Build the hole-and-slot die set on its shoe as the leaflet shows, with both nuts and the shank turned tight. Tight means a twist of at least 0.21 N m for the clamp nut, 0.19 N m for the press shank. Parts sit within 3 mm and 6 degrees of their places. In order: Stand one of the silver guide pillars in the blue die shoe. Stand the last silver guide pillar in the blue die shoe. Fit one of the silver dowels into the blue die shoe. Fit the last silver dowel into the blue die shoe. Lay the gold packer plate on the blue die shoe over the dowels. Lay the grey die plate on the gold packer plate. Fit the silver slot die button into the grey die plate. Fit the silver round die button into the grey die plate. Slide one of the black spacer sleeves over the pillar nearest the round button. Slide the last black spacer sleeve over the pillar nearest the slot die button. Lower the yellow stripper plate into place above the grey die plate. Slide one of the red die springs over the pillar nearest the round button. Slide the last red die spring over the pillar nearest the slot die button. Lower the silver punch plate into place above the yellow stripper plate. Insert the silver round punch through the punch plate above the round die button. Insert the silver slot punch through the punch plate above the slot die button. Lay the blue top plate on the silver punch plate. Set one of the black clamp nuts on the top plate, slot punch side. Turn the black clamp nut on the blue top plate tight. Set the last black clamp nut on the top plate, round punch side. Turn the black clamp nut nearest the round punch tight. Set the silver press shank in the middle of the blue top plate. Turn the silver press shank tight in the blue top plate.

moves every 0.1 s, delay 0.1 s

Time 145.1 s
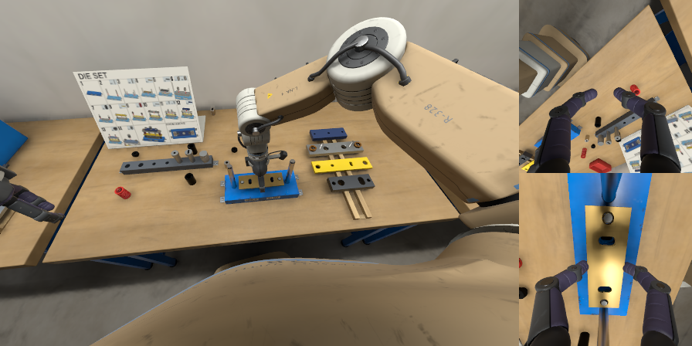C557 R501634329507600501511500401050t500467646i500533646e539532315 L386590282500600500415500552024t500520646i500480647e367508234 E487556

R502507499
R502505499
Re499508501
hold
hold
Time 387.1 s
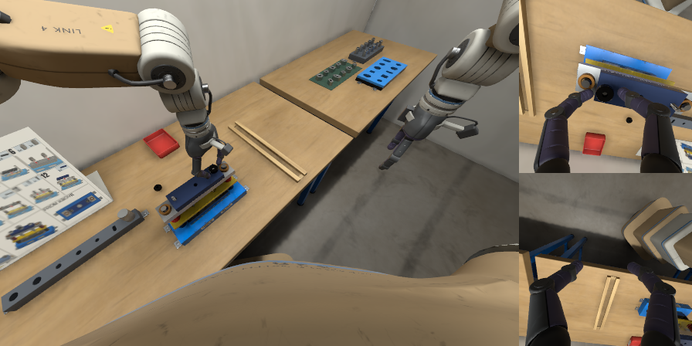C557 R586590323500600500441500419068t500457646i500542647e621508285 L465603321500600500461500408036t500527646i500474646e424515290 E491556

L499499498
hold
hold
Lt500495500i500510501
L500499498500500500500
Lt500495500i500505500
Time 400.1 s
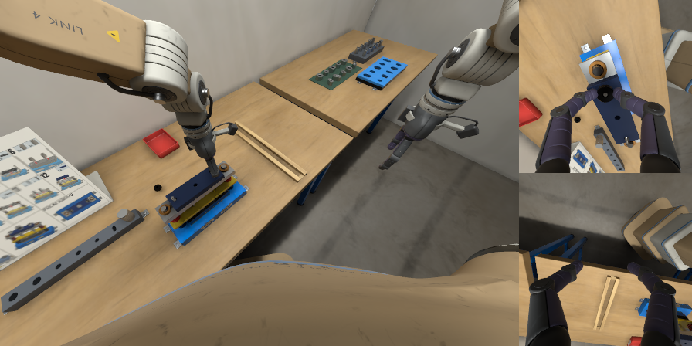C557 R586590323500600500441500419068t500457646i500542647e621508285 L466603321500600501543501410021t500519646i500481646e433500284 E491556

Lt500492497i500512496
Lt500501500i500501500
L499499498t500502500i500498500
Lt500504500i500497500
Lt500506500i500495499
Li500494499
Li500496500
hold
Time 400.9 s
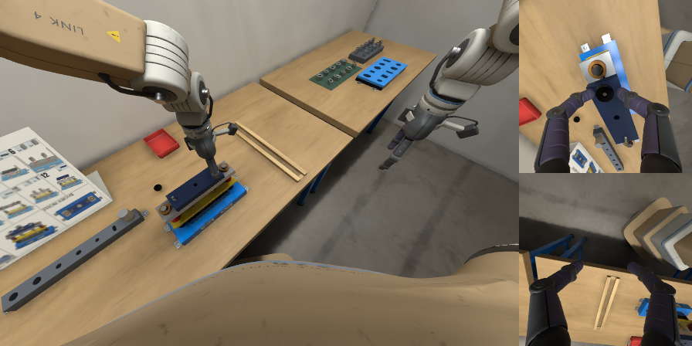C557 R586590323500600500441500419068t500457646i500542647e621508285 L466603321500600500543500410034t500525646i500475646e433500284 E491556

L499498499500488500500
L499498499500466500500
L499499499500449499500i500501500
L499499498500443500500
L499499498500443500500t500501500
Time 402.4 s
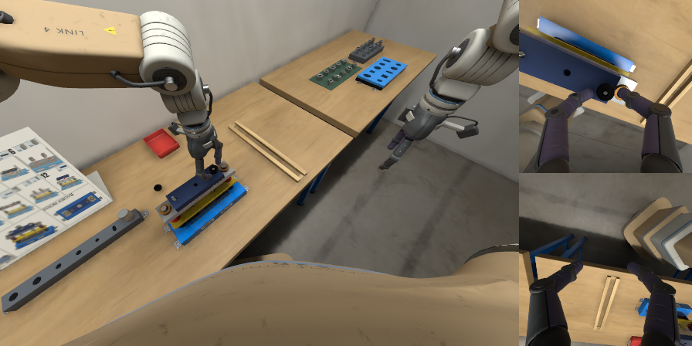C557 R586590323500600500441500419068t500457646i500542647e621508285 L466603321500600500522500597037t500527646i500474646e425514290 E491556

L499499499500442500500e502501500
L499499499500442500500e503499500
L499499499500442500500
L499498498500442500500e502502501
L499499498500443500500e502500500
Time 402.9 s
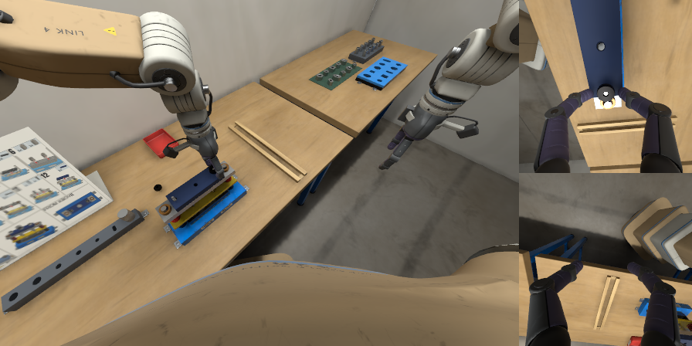C557 R586590323500600500441500419068t500457646i500542647e621508285 L466603321500600500428500569037t500527646i500474646e425514290 E491556

L499499498500442500500e502499500
L499499498500442500500e502500500
L499499499500442500500e502503501
L499499499500443500500e502500500
L499499499500443500500
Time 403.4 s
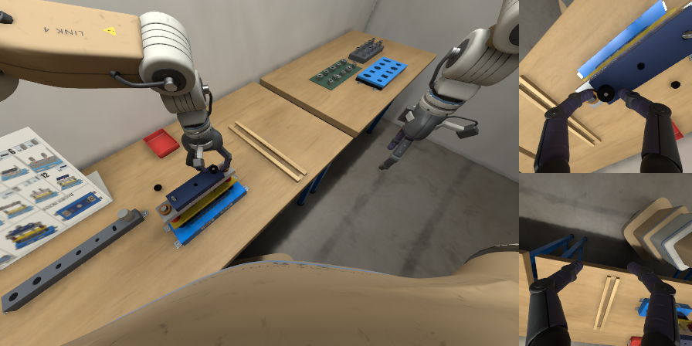C557 R586590323500600500441500419068t500457646i500542647e621508285 L466603321500600500403500474037t500527646i500474646e425514290 E491556

L499498498501442500500e501500500
L499499498500454500500
L499498498500476500500
hold
hold
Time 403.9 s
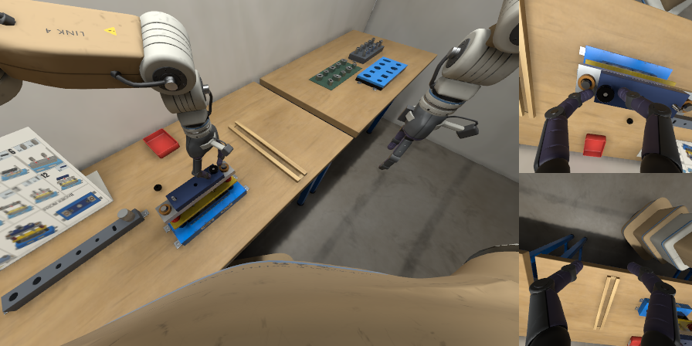C557 R586590323500600500441500419068t500457646i500542647e621508285 L466603321500600500453500412037t500527646i500474646e425515290 E491556

hold
Lt500489500i500510500
Lt500497500i500505499
Lt500498500i500503500
Lt500498500i500502500
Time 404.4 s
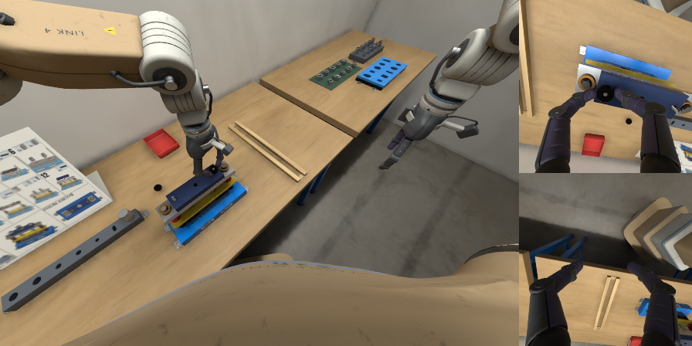C557 R586590323500600500441500419068t500457646i500542647e621508285 L466603320500600500453500412027t500522646i500479646e425515290 E491556

Lt500492498i500511497
Lt500486495i500519493
Lt500487495i500519492
Lt500487495i500519492
Lt500487495
Lt500486495i500520492
L498499498500512500500
L498499498500533500500
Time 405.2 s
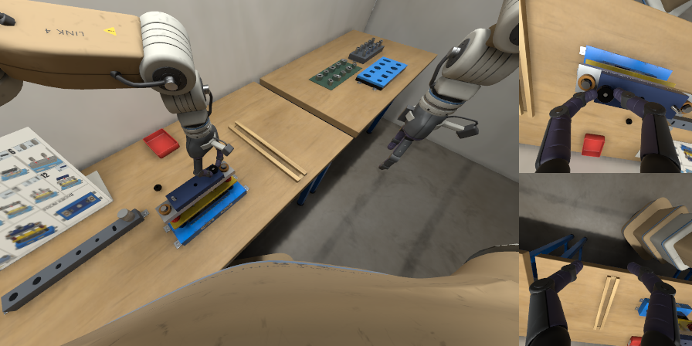C557 R586590323500600500441500419068t500457646i500542647e621508285 L466603320500600500449500414022t500519645i500481646e425515290 E491556

L498498499500549500500t500486495i500521492e505489497
L499499499500554500500t500485494i500523491
L499499499500555500500
L499499499500555499500
L499499499500555499500t500484494e506488495
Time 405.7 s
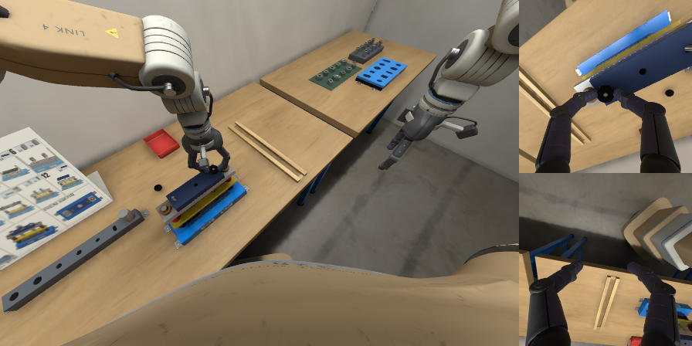C556 R586591323500600500441500419068t500457646i500542647e621508285 L465604320500600500402500480022t500519645i500481646e426511289 E491556

L500499499500556500500
L500499499501555500500
L500499499500556500500
L500499499500556500500
L500499498500556500500e505497499
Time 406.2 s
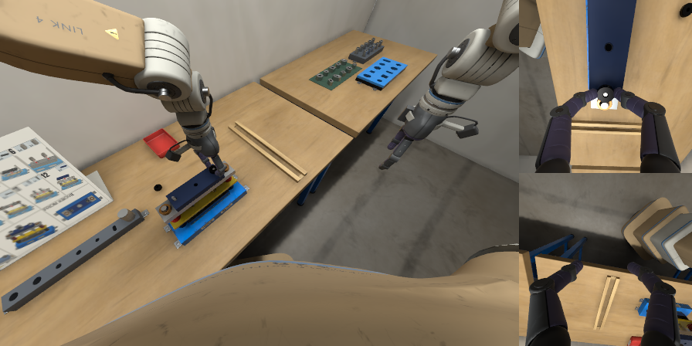C557 R586590323500600500441500419068t500457646i500542647e621508285 L465603321499600500430500571021t500520646i500482646e430505287 E491556

L500499498500556499500e500500500
L500499498500556499500e499504502
L500499498500556500500
L499499498500556500500e502502501
L499498498500545500500t500487495i500518493
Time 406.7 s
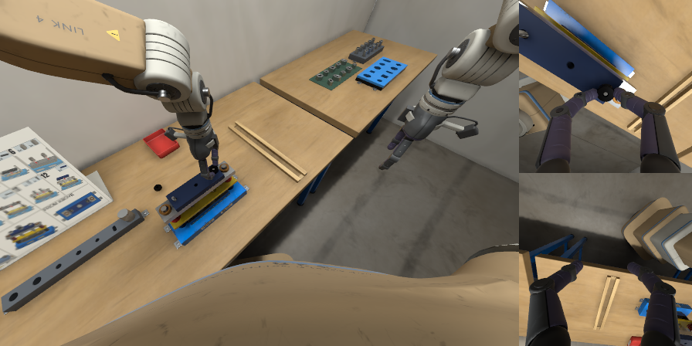C557 R586590323500600500441500419068t500457646i500542647e621508285 L466604320500600500522500598021t500519645i500482646e431504286 E491556

L499499498500522500500t500485494i500521491
Lt500487495i500518493
Lt500488496i500516494
Lt500487495i500518493
L499499498500512499500t500478490i500530485e499502501
L499499498500535499500t500469484i500541475e500502501
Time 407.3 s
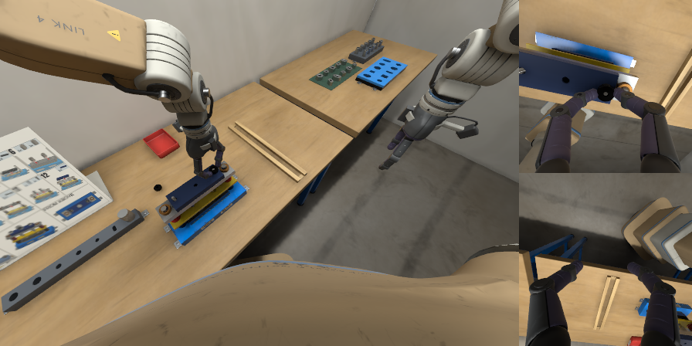C557 R586590323500600500441500419068t500457646i500542647e621508285 L466604320499600500549501587021t500520646i500482646e431503286 E491556

L499499498500539500500t500471485i500539477e501503501
L499498498500522500500t500477490i500532484
L499498498500507500500t500479491i500529486
Lt500476489i500533483
Lt500473487i500537479
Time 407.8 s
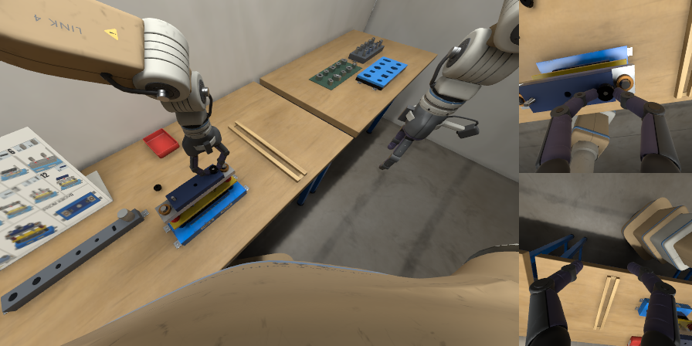C557 R586590323500600500441500419068t500457646i500542647e621508285 L465603320500600500580500560020t500519645i500482646e430504286 E491556

L499499499500509500500t500469483i500542473
L499499499500525500500e500503502
L499498499501528500500
L499498499501517500500
hold
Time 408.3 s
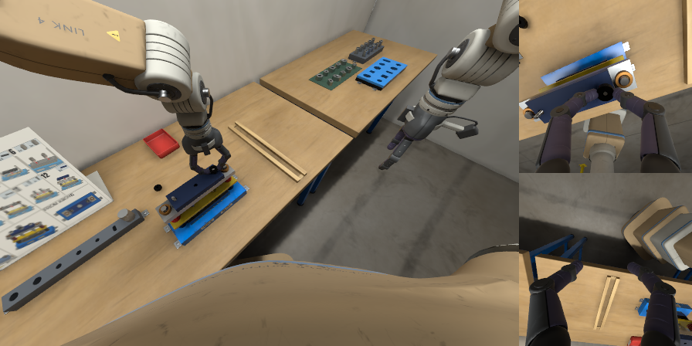C557 R586591323500600500441500419068t500457646i500542647e621508285 L465604320500600500592500538020t500518645i500482646e430504286 E491556

hold
Lt500476489i500534482
Lt500492497i500513496
Lt500501500i500499500
Lt500503500i500497500
L499499498t500504500i500496500
Lt500507500i500493500
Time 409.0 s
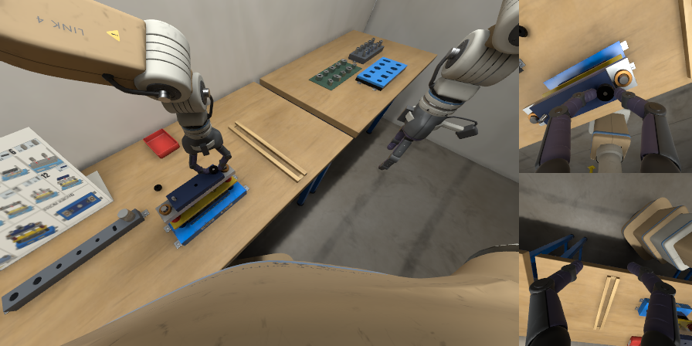C557 R586591323500600500441500419068t500457646i500542647e621508285 L466604321499600500594500534025t500521645i500479646e430504286 E491556

hold
hold
hold
hold
hold
L499491499t500502500i500499500
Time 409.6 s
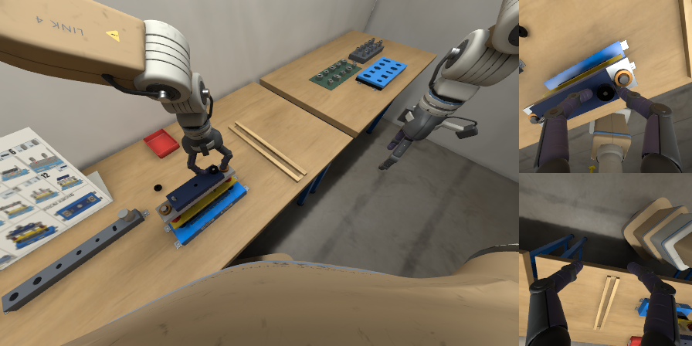C557 R586591323500600500441500419068t500457646i500542647e621508285 L465604320500600500594500534039t500528645i500472646e430504286 E491556

L497483499500498500500
L489479500500491500500i500499500
L479482501500482500500
L469493502500474499500
L464505503500469499500
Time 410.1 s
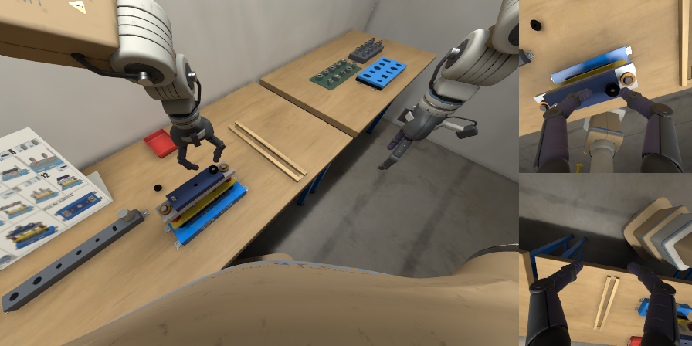C557 R586591323500600500441500419068t500457646i500542647e621508285 L460596321500600501587500549042t500530645i500472646e426500284 E491556

L462512503499468500500
L463512503499468501500
L463512503500468501500
L463512503501467500500e472520501
L463513502500468500500
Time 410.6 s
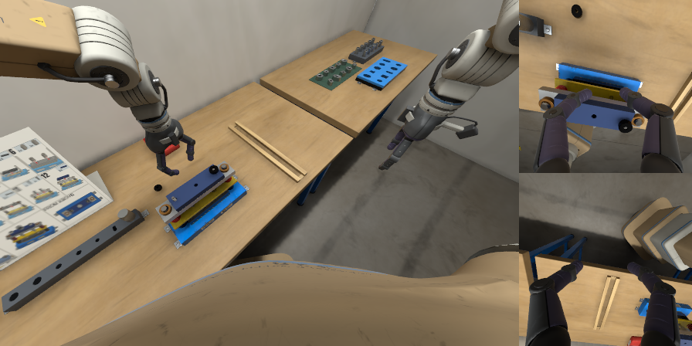C557 R586591323500600500441500419068t500457646i500542647e621509285 L441603323500600500546500589042t500530645i500472646e412505284 E491556

L463513502500468500500
L463512503500468501500
L463512503500468501500
L463512503500469500500
L463514503501468500500
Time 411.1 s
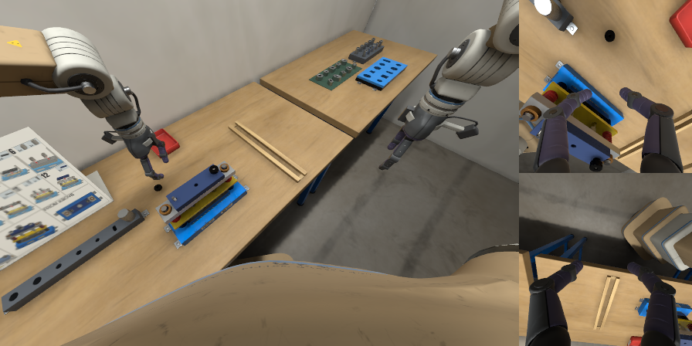C557 R586591323500600500441500419068t500457646i500542647e622509285 L421610326500600499484501599042t500530645i500471646e397515282 E491556

L463518503501468500500e483524497
L464524503500468500500
L468531502500472501500
L473537502501477501500
L481539501501484501500
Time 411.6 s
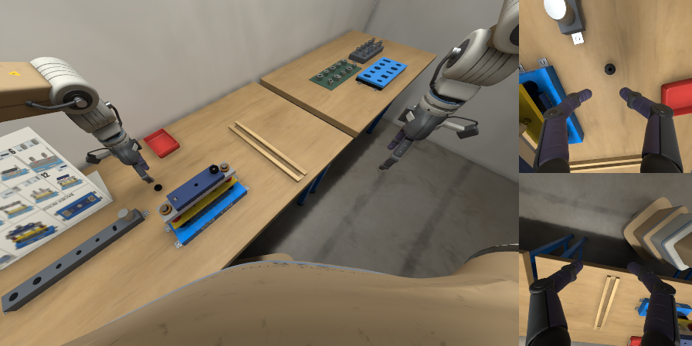C557 R586590323500600500441500419068t500457646i500542647e622508285 L405622327500600499439501580042t500530645i500471646e391525281 E491556

L489536500501491500500
L496526499501496500500
L499516499
L500508499
hold
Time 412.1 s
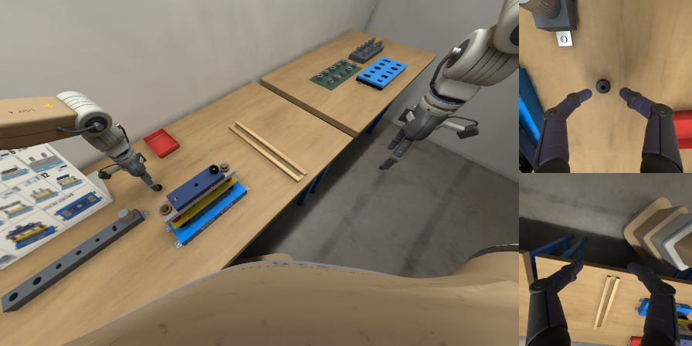C557 R586590323500600500441500419068t500457646i500542647e622508285 L401637328500600500430500571042t500530645i500471646e392537282 E491556

hold
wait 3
L501498498
hold
hold
hold
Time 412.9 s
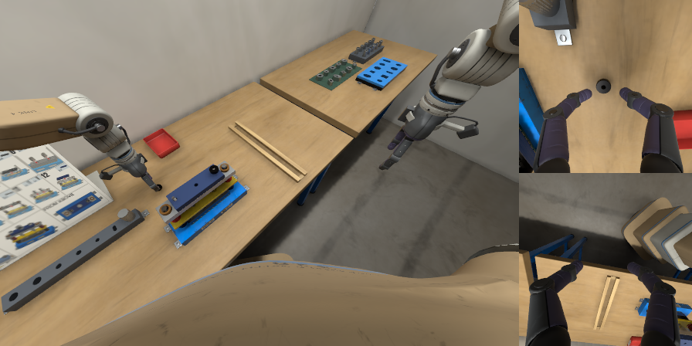C557 R586590323500600500441500419068t500457646i500542647e622508285 L401637328500600500430500571042t500530645i500471646e392537282 E491556

hold
hold
L500499499
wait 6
L500503498
L501508497
L502512497
L502514498
L501512498
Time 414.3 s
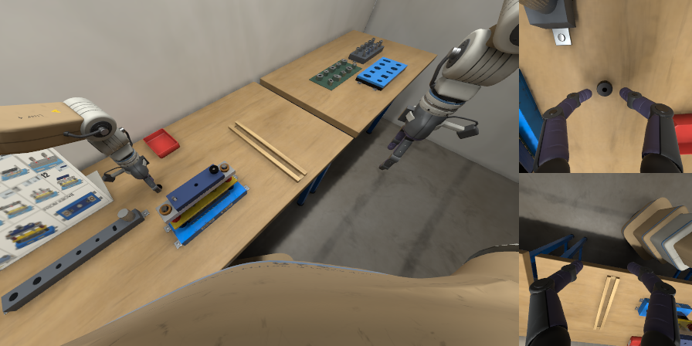C557 R586590323500600500441500419068t500457646i500542647e622508285 L402641328500600500430500571042t500530645i500471646e392540282 E491556

L500508498
hold
hold
hold
Lt500496500i500505500
L499499499
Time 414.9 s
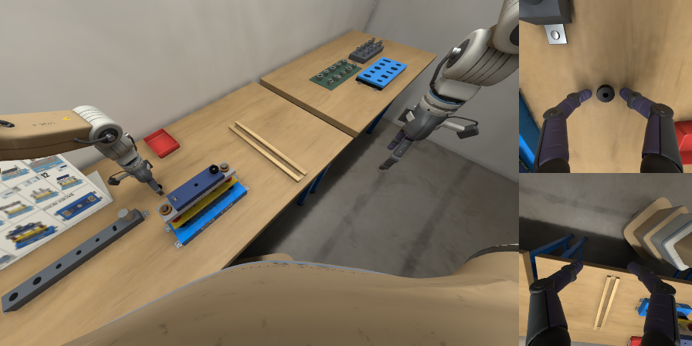C557 R586590323500600500441500419068t500457646i500542647e622508285 L402645327500600500430500571041t500530645i500472646e393543283 E491556

hold
Lt500496500i500504500
Li500504500
Lt500496500i500504500
Lt500496500i500504500
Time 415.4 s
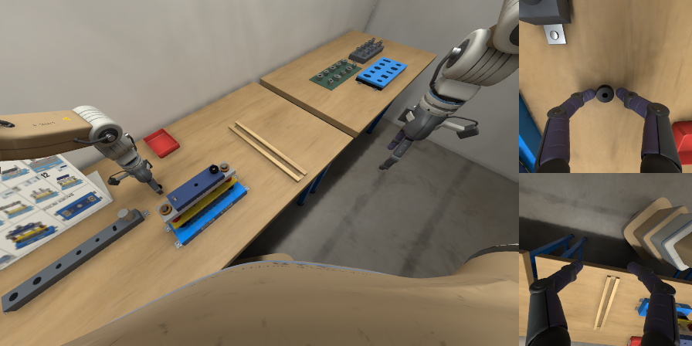C557 R586590323500600500441500419068t500457646i500542647e622508285 L402645327500600500430500571028t500523645i500478646e393543283 E491556

Li500505500
Lt500501501i500501500
Lt500495499i500509497
Lt500488496i500518493
Lt500484493i500523490
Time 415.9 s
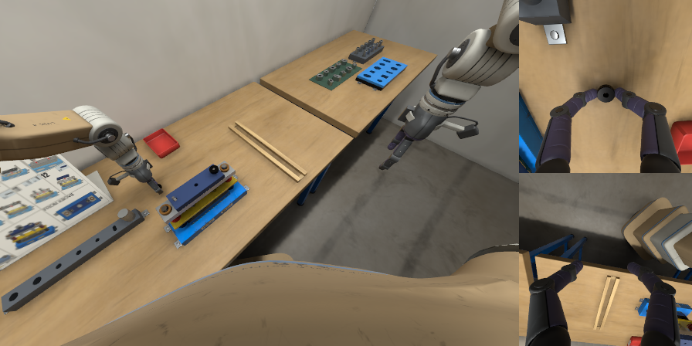C557 R586590323500600500441500419068t500457646i500542647e622508285 L402645328500600500430500571023t500521646i500481646e393543283 E491556

hold
Lt500484494i500523490
hold
hold
hold
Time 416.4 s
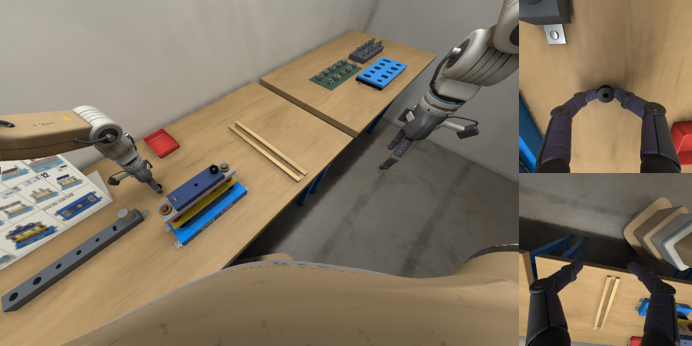C557 R586590323500600500441500419068t500457646i500542647e622508285 L402645327500600500430500571021t500519645i500482646e393543283 E491556

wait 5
L500497498
L500491498
L500482498
L502467497500497500500
L506455495500493500500
L512449490499487500500
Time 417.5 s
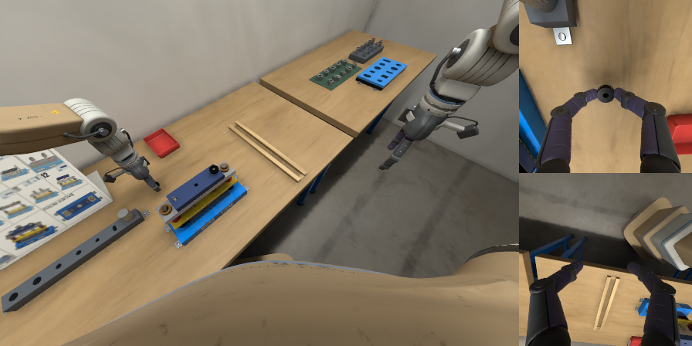C557 R586590323500600500441500419068t500457646i500542647e622508285 L402638327500600500429500570021t500519645i500482646e391538282 E491556

L518451485499480500500e492472493
L523455480499473500500e494475493
L526463478499470500500e498478495
L529469477499467500500e503479498
L529475477499467499500e506478499
